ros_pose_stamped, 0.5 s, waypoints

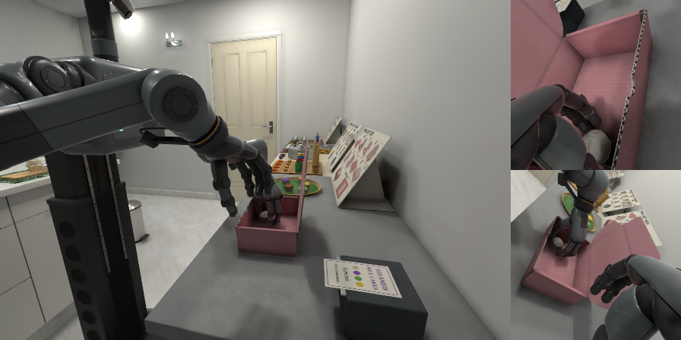R 516 -218 197, 23 4 -97, 28 95 10, 62, tips 16 7 124, 27 86 125, 6 86 125, -16 86 121. L 500 68 24, -10 9 -99, -72 68 13, 53, tips 17 -14 124, 27 -84 124, 6 -84 124, -13 -40 65. Base. Camera 637 -622 362, -23 94 -25, 97 23 -2
right_pose: {position: {x: 0.5162, y: -0.2182, z: 0.1967}, orientation: {x: 0.149, y: 0.982, z: 0.035, w: 0.111}}
right_gripper: {position: 0.0624}
right_thumb: {thumb_x: 0.0164, thumb_y: 0.0069, thumb_z: 0.1236}
right_index: {index_x: 0.0271, index_y: 0.0858, index_z: 0.1246}
right_middle: {middle_x: 0.0056, middle_y: 0.0859, middle_z: 0.1246}
right_ring: {ring_x: -0.0161, ring_y: 0.0863, ring_z: 0.1214}
left_pose: {position: {x: 0.5004, y: 0.0682, z: 0.0237}, orientation: {x: 0.394, y: -0.917, z: -0.061, w: 0.029}}
left_gripper: {position: 0.0533}
left_thumb: {thumb_x: 0.0165, thumb_y: -0.0141, thumb_z: 0.1237}
left_index: {index_x: 0.0269, index_y: -0.0836, index_z: 0.1244}
left_middle: {middle_x: 0.0056, middle_y: -0.0841, middle_z: 0.1242}
left_ring: {ring_x: -0.0131, ring_y: -0.0400, ring_z: 0.0654}
base: {forward: 0.0000, left: 0.0000, turn_left: 0.000}

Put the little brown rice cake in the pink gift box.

right_pose: {position: {x: 0.5170, y: -0.2184, z: 0.1964}, orientation: {x: 0.149, y: 0.982, z: 0.035, w: 0.111}}
right_gripper: {position: 0.0623}
right_thumb: {thumb_x: 0.0165, thumb_y: 0.0077, thumb_z: 0.1236}
right_index: {index_x: 0.0269, index_y: 0.0860, index_z: 0.1246}
right_middle: {middle_x: 0.0056, middle_y: 0.0852, middle_z: 0.1246}
right_ring: {ring_x: -0.0158, ring_y: 0.0856, ring_z: 0.1213}
left_pose: {position: {x: 0.5012, y: 0.0704, z: 0.0869}, orientation: {x: 0.392, y: -0.917, z: -0.064, w: 0.027}}
left_gripper: {position: 0.0496}
left_thumb: {thumb_x: 0.0164, thumb_y: -0.0143, thumb_z: 0.1237}
left_index: {index_x: 0.0262, index_y: -0.0803, index_z: 0.1245}
left_middle: {middle_x: 0.0056, middle_y: -0.0809, middle_z: 0.1244}
left_ring: {ring_x: -0.0132, ring_y: -0.0401, ring_z: 0.0664}
